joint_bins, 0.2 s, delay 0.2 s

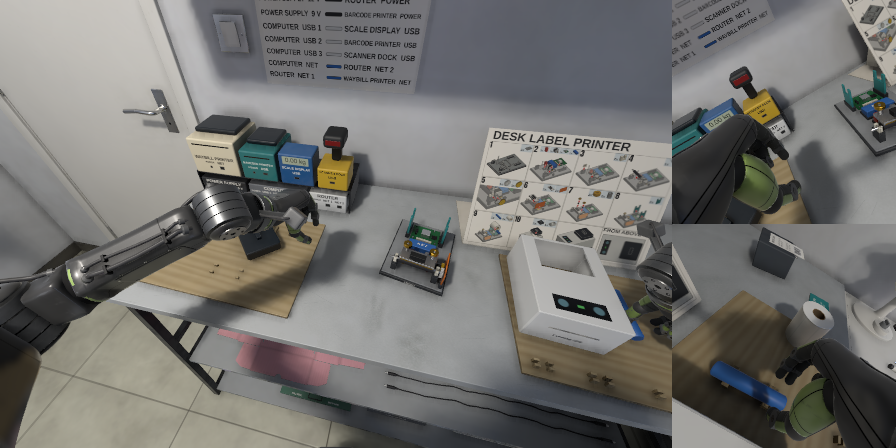R joints 89 88 -109 101 50 -84 130, 363 -604 871, 16 -4 -99, -26 -97 0, 36, tips 15 21 124, 24 72 125, 6 73 125, -10 40 66, -21 39 59. L joints 61 40 -61 115 43 -62 54, 518 51 973, 16 -31 -94, -91 32 -25, 17, tips 15 -24 124, 15 -69 126, 6 -44 74, -10 -41 66, -21 -39 60. Torso joints 407. Base. Head 0 43. Camera 104 -2 1381, 73 0 -69, 0 -100 0

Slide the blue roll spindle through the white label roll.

124 126 126 126 127 132 132 96 128 128 128 128 128 128 128 128 128 128 128 128 128 128 128 128 128 128 128 128 128 128 45 128 128 128 128 128 128 128 128 128 128 128 128 128 128 128 128 128 128 128 128 128
